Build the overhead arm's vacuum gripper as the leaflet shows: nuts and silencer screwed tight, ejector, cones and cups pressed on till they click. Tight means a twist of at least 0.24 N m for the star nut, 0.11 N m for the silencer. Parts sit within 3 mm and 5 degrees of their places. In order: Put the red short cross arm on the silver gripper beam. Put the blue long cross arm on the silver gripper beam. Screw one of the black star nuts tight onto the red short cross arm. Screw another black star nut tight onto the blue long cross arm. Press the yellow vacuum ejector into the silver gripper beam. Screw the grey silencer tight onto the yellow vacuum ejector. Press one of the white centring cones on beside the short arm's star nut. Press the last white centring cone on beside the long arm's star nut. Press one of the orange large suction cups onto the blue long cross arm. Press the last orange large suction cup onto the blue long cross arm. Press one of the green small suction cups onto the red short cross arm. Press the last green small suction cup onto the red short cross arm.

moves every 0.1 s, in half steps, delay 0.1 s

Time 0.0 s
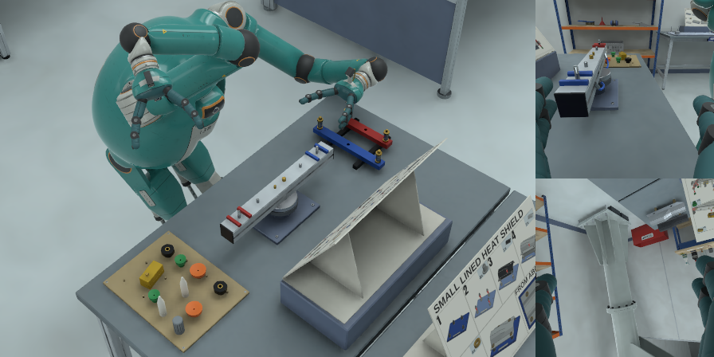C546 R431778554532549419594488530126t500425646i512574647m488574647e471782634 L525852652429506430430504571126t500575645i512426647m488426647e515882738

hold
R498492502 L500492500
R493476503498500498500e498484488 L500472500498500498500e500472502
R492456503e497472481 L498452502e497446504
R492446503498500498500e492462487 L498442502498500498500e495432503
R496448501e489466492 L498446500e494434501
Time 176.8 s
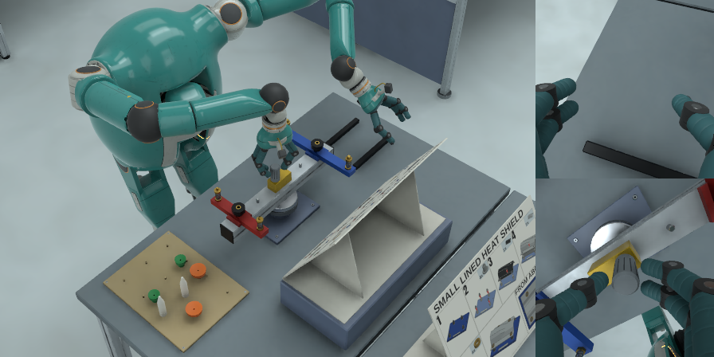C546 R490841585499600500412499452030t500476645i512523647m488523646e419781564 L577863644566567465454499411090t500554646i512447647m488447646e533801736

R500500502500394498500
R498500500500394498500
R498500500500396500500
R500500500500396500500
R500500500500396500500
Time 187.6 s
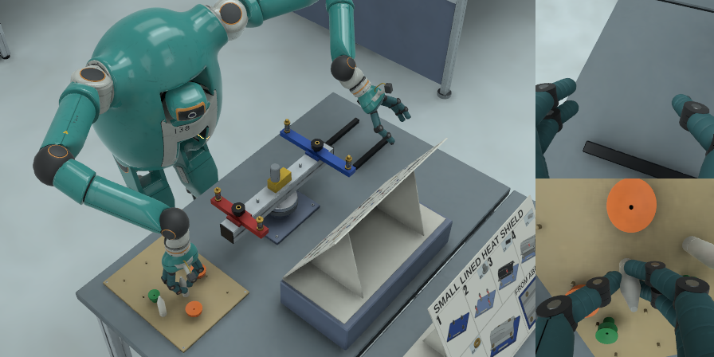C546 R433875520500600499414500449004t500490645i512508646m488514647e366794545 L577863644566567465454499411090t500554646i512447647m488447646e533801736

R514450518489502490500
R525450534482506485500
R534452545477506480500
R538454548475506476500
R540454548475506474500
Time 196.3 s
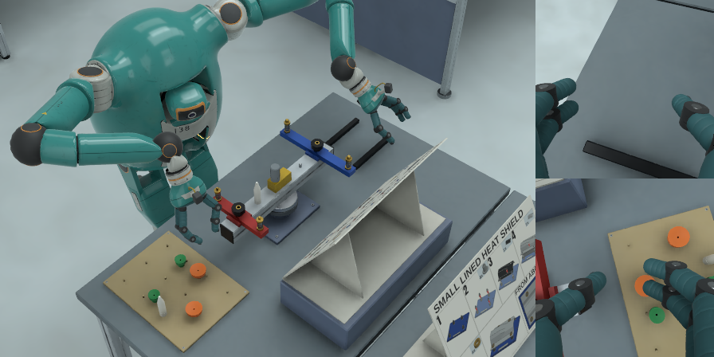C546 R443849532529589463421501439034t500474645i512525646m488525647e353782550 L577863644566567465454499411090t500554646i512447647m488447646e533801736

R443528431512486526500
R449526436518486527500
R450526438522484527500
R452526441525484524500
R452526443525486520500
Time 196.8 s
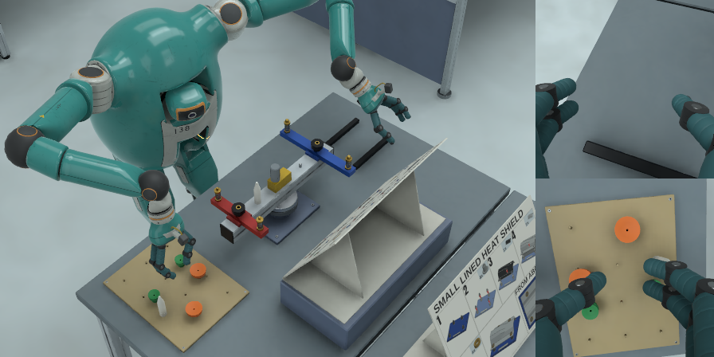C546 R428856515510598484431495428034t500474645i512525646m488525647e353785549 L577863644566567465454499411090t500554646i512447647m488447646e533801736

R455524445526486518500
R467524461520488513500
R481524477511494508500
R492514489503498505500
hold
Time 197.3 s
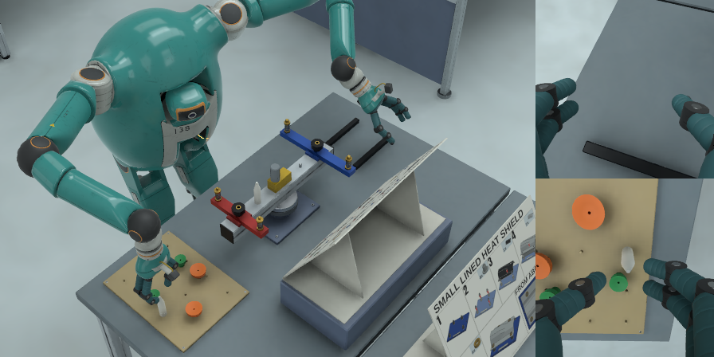C546 R420862506500600500437500422034t500474645i512525646m488525647e359790547 L577863644566567465454499411090t500554646i512447647m488447646e533801736

hold
R498518500t500504500i500496500m500497500
R498536500t500504499i500497499m500497499
R498546502t500514495i500490497m500489497
R500542502500498500500t500503500i500498500m500498500
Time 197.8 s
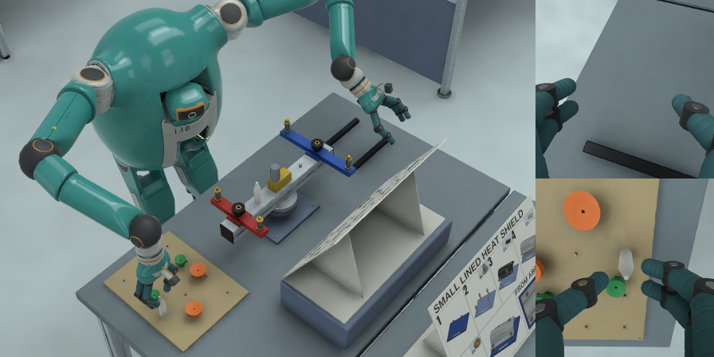C546 R420869506500600500437500422025t500479644i512522645m488521646e359792546 L577863644566567465454499411090t500554646i512447647m488447646e533801736

R500536502t500511497i500492498m500492498e507508497
R500528502t500494503i500503502m500503502
R502522500m500503501
R500520500
R500514500
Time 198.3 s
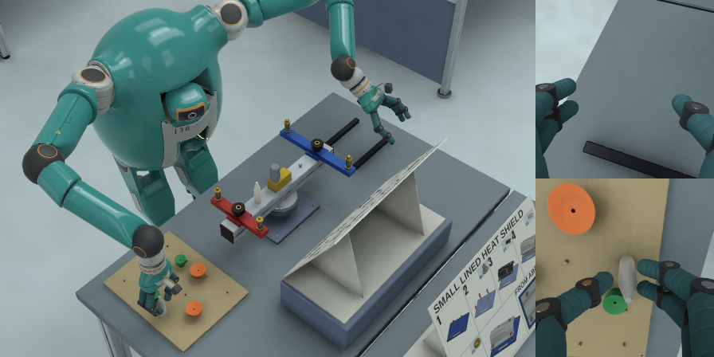C546 R420876507500600500438500421025t500478645i512521646m488520646e360795545 L577863644566567465454499411090t500554646i512447647m488447646e533801736

Rt500499500
hold
Rt500505500i500496500m500496500
Ri500495500
Rt500505500m500495500
Rt500505500i500495500m500495500
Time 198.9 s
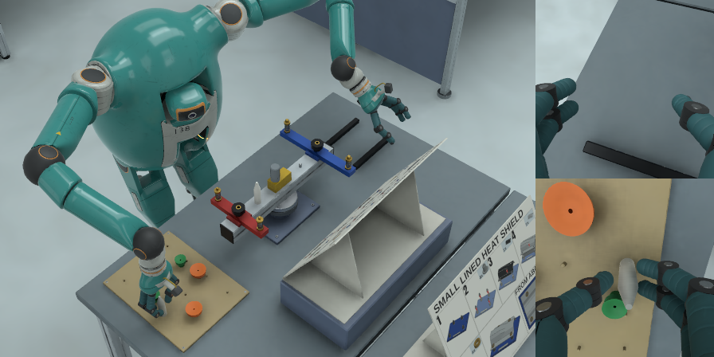C546 R420877507500600500438500421018t500482646i512518647m488518646e360795545 L577863644566567465454499411090t500554646i512447647m488447646e533801736

Rt500505500i500495500m500495500
Rt500505500i500495500m500495500
Rt500505500i500495500m500495500
Rt500500499i500495500m500500499
Ri500498500m500501500
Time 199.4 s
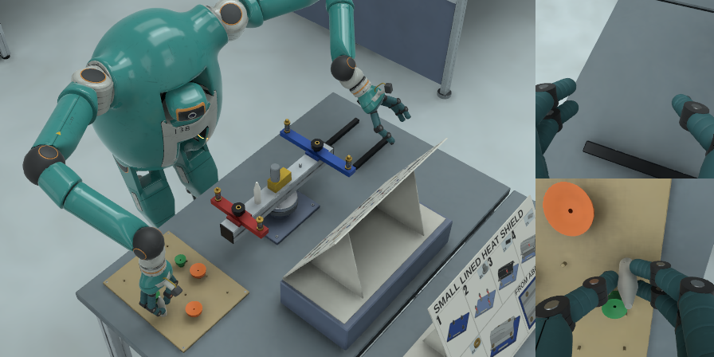C546 R420877507500600500438500421010t500486646i512512647m488514647e360795545 L577863644566567465454499411090t500554646i512447647m488447646e533801736

Rt500516493i500490495m500488495
Rt500529484i500481490m500478490
Rt500529485i500480490m500477490
Rt500526485i500482491m500477489
Rt500525486m500476489
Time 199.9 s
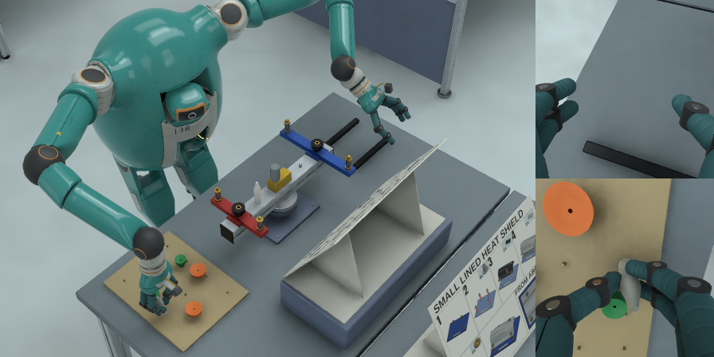C546 R420877507500600500438500421004t500490644i512508645m488514647e360795545 L577863644566567465454499411090t500554646i512447647m488447646e533801736

Rt500524486
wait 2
R502480502
R505460507496502497500
R519450523489504492500
R532454541482506487500
R543456553476508482500
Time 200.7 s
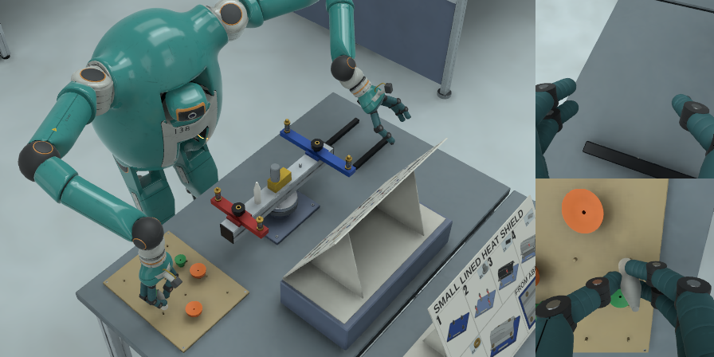C546 R423869510504600494436497423004t500490644i512508645m488514647e356790547 L577863644566567465454499411090t500554646i512447647m488447646e533801736

R550458560475508478500t500524487i500484492m500475488
R552460562475508476500
R552462562475508474500e489480508
R550462562478508473500e495480507
R550462562480508471500
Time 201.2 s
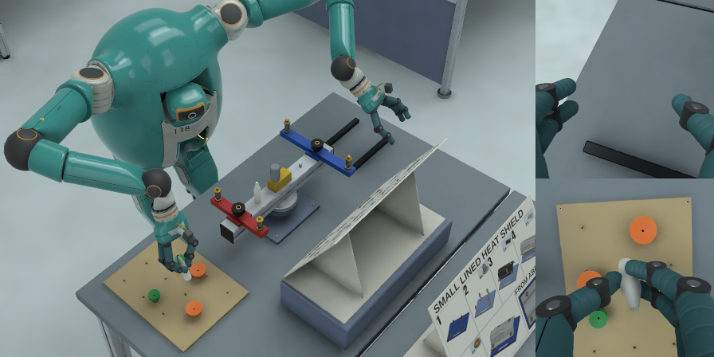C546 R437857526524592469430494429004t500490644i512508645m488514647e351784550 L577863644566567465454499411090t500554646i512447647m488447646e533801736

R550464560483506467500
R550464560484504467500
R553460564488506468500
R559456569494506469500
R561454569502504474500e549488495
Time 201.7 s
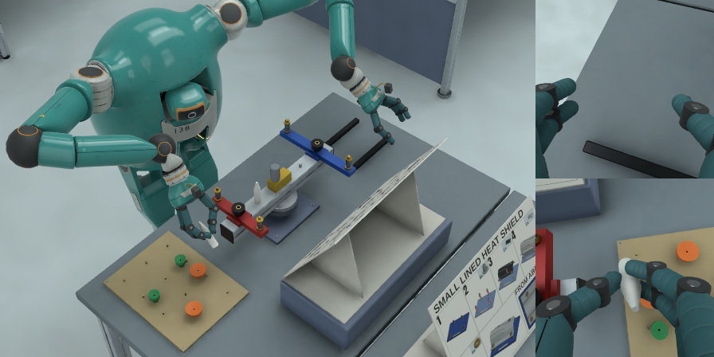C546 R452846543547576454426506433004t500490644i512508645m488514647e356784549 L577863644566567465454500411090t500554646i512447647m488447646e533801736

R563454568511502479500e555482498
R563454568518502486500m500474487e561480501
R563456570521502493500e568476504
R565452570525502496500
R565458570526504502500
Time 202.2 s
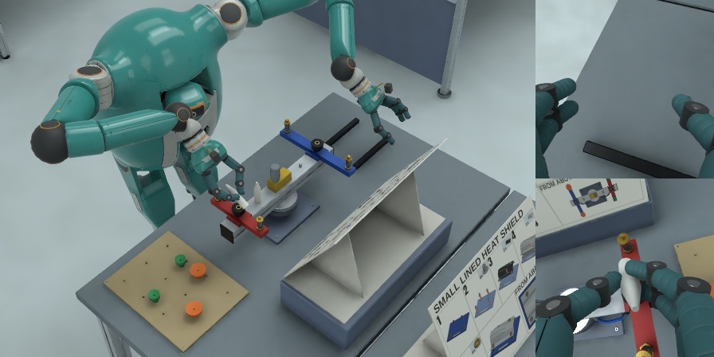C546 R470833563556574463426525438004t500490644i512508645m488514647e374778549 L577863644566567465454500411090t500554646i512447647m488447646e533801735

R565464568527504510500
R562474563528504518500
R558482559527504522500t500523487
R555488556527506524500
R555500554522506527500
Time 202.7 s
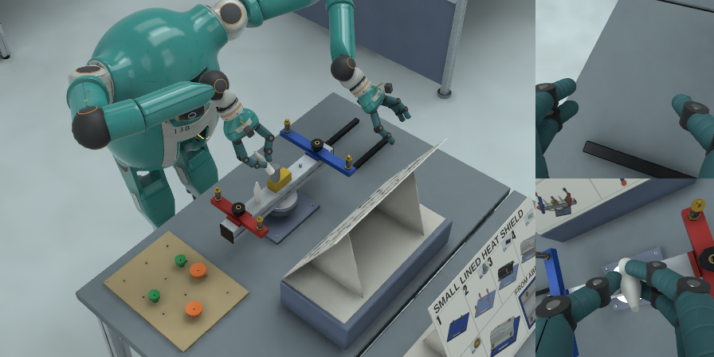C546 R486826581543588481419529449004t500490644i512508645m488514647e398774556 L577863644566567465454500411090t500554646i512447647m488447646e533801736

R556514557518506529500m500474486e600498551
R556532559516508531500
R556546557514510532500
R553554554512510532500
R549554550510508528500
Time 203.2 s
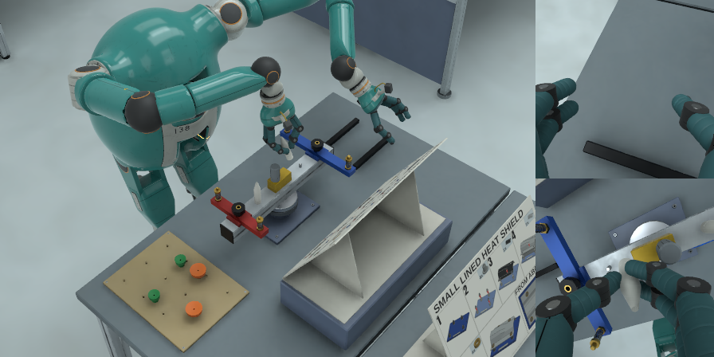C546 R501834597514599495409511459004t500490644i512508645m488514646e427779573 L577863644566567466454500411090t500554646i512447647m488447646e533801736

R535546535507506519500
R521534519505504511500
R509518507501502504500
hold
hold
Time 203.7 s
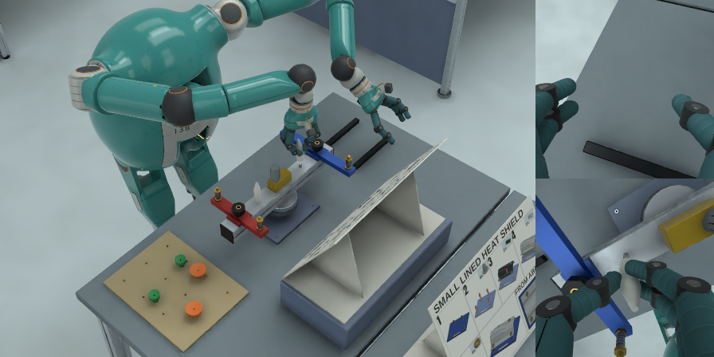C546 R507843604500600500407500463004t500490644i512508645m488514646e436785582 L577863644566567465454499411090t500554646i512447647m488447646e533801736

Ri500485493m500473486
R500500498500500500500
R504504499501500506500
R506506499503500510500
R506510499503500510500
R504510499501500510500
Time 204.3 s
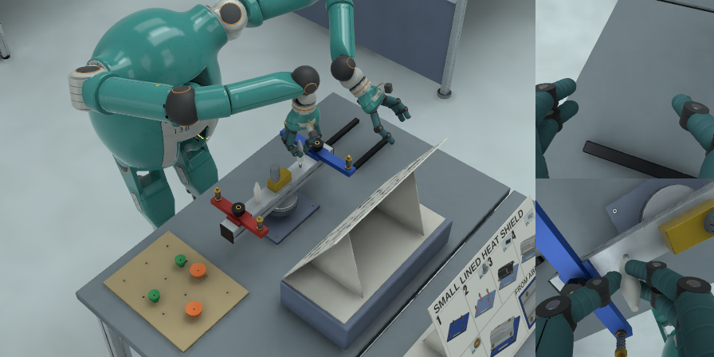C546 R508844604495600501407496463004t500490644i512508645m488514646e439787585 L577863644566567465454499411090t500554646i512447647m488447646e533801736

R502512498
R500512498
R500514500
R500514500
hold
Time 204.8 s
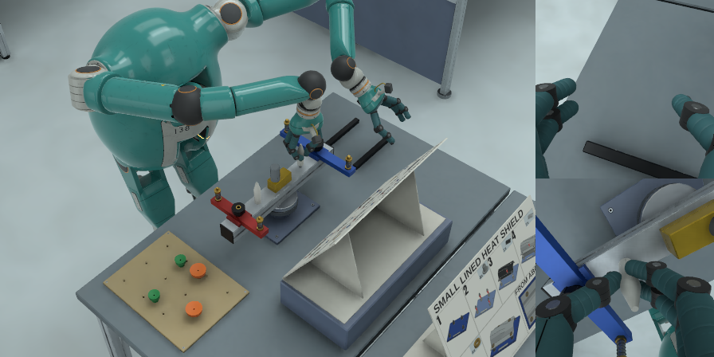C546 R508847604491600501407492463004t500490644i512508645m488514646e441789587 L577863644566567465454499411090t500554646i512447647m488447646e533801736

hold
hold
R500506500
R500512500
R500514500
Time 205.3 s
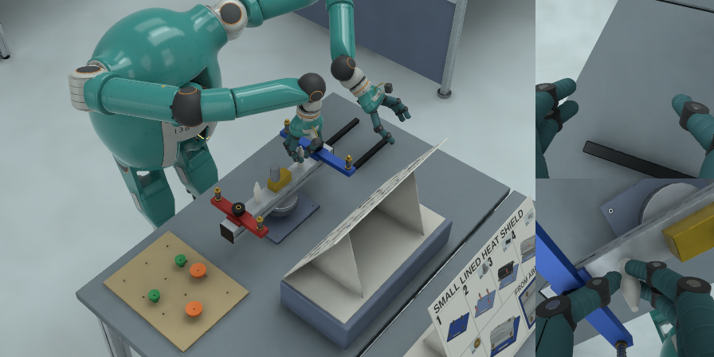C546 R508849604492600501407492463004t500490644i512508645m488514646e441790587 L577863644566567465454499411090t500554646i512447647m488447646e533801736

R500514500
R500520500t500526485i500483492m500470483
R500524500t500529483i500480490m500468481
Rt500534477i500475486m500470484
hold
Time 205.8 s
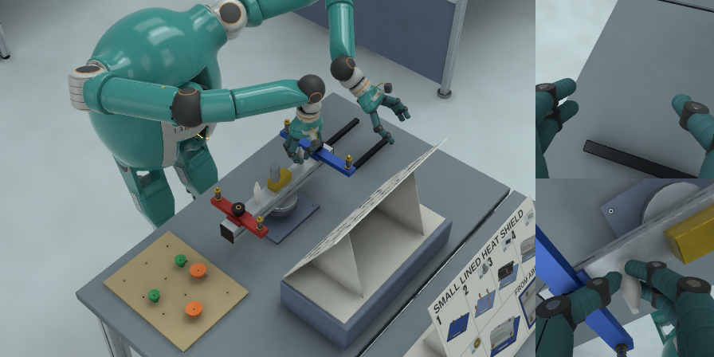C546 R508850604492600501407493463003t500490644i512508645m488514646e441790587 L577863645566567465454500411090t500554646i512447647m488447646e533801735

R500512500t500533477
R498502500
R498494500
R498490500
R500490500
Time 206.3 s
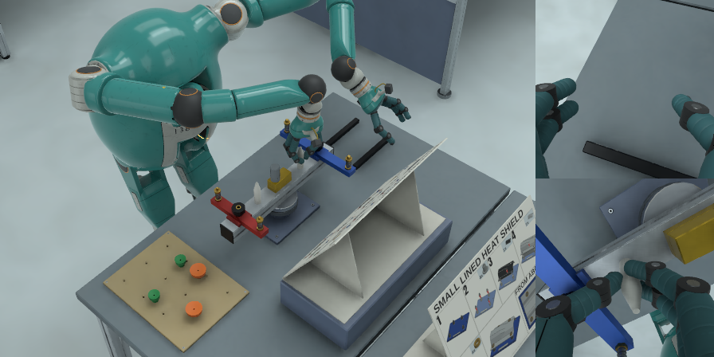C546 R509850604491600501407492463003t500491644i512508645m488514646e441790586 L577864644566567465454499411090t500554646i512447647m488447646e533801736

hold
R498490500
hold
hold
R498490500502500500500t500526484i500481490m500476489
Rt500509496i500493497m500491497
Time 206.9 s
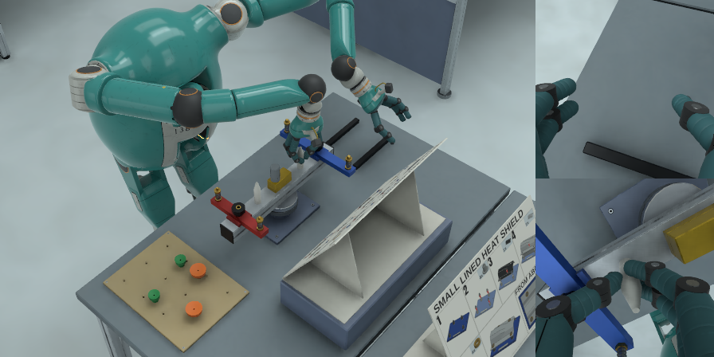C546 R509849604491600501407492463003t500491644i512507645m488514646e441790586 L577863644566567465454499411090t500554646i512447647m488447646e533800736

Rt500499500i500501500m500501500
Rt500498500i500502500m500502500
R500494500t500498499i500503499m500503499
Rt500497499i500504499m500503499
Rt500491500i500512500m500507499
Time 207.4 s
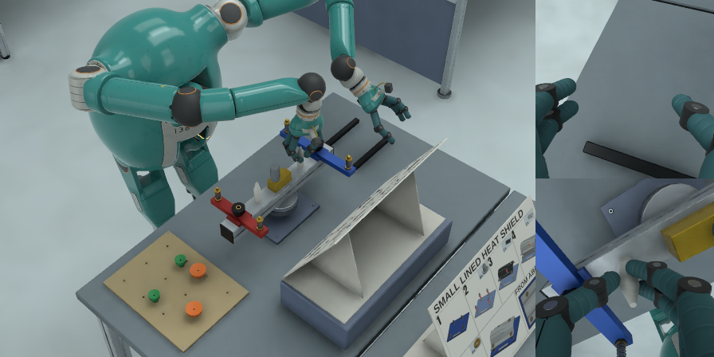C546 R508848603492600501407493463010t500487644i512510645m488518647e441789587 L577863644566567465454499411090t500554646i512447647m488447646e533801736

Rt500491501i500515501
Ri500514501m500503500
Rt500497501i500505501m500499500
Ri500499501
hold
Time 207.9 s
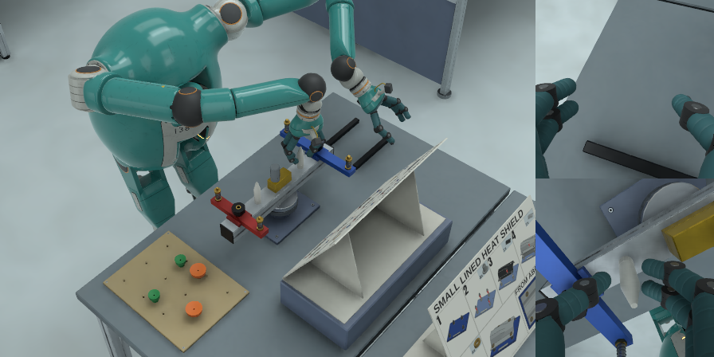C546 R508848603491600501407492463028t500478645i512524646m488523646e441790587 L577863644566567465454499411090t500554646i512447647m488447646e533801736

hold
hold
hold
R500480500
R500460500
R500448500
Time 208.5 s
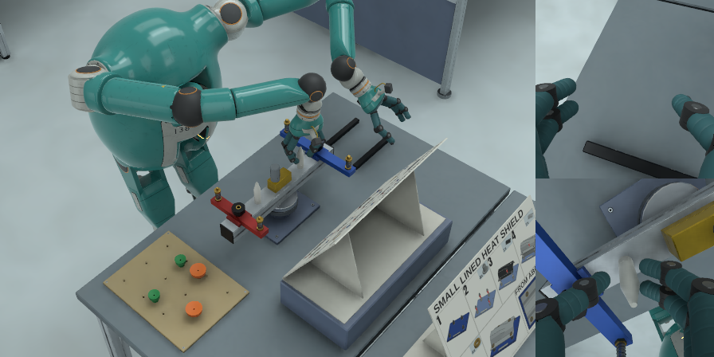C546 R509845604491600501407492463027t500478645i512522647m488522646e440787587 L577863644566567465454499411090t500554646i512447647m488447646e533801736

R498446498498500498500t500495500i500505500m500504500
R488452488497498490500t500487500i500513500m500513500
R475462478495498481500t500487500i500513500
R463470464492498473500
R457476461493496467500
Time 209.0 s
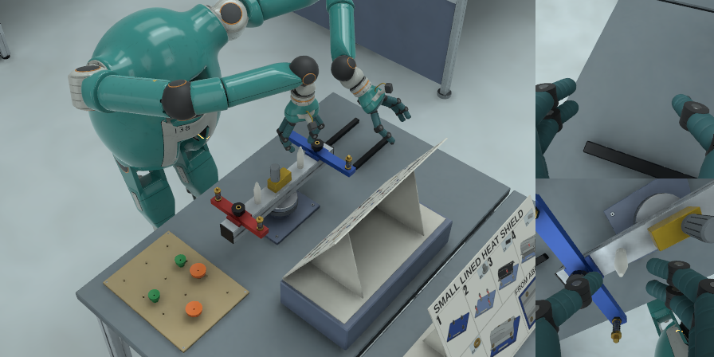C546 R505833600502600498407501462049t500466645i512532647m488532646e430778577 L577863644566567465454499411090t500554646i512447647m488447646e533801736

R455482459491496464500
R455486461487496466500
R455490461484496467500
R455494461484496469500
R455496461482498469500
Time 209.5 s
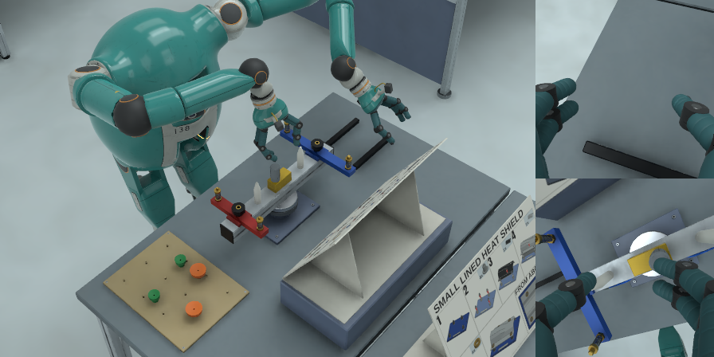C546 R494829588535593487414526457053t500464645i512535647m488534646e406774559 L577863644566567465454499411090t500554646i512447647m488447646e533801736

R455496461480498469500e419492470
R453498459480498469500e417496474
R450500454480498473500
R441514445480498487500
R435528434482500501500
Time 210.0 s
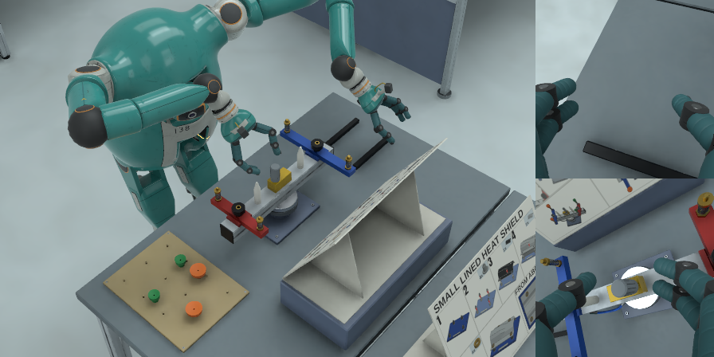C546 R481828576559576472424540449053t500464645i512535647m488535646e383775551 L577863644566567465454499411090t500554646i512447647m488447646e533801736

R433538430484502510500
R433540430490502517500e436512493
R437536434498500526500e447500500
R444532439505498533500
R453534447511498534500
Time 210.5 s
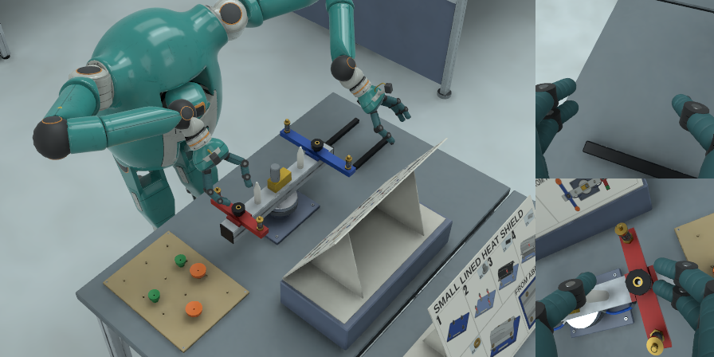C546 R462838557547581465419523446053t500464645i512535647m488535646e366777550 L577863644566567465454499411090t500554646i512447647m488447646e533801736

R458536452515500535500
R458546452517500533500
R460558454520498531500
R458570452522496531500
R460580454522496527500
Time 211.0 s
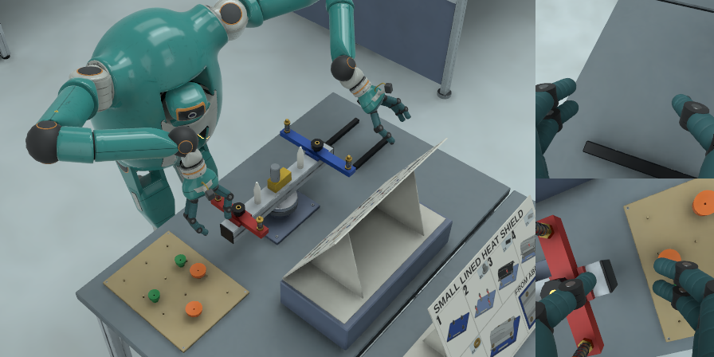C546 R450852544519596481416506447053t500464645i512535647m488535646e366783548 L577863644566567465454499411090t500554646i512447647m488447646e533801736

R464584456523498524500e516532490
R467580461521498521500
R478562473514498514500
R488546486507498507500
R495522493
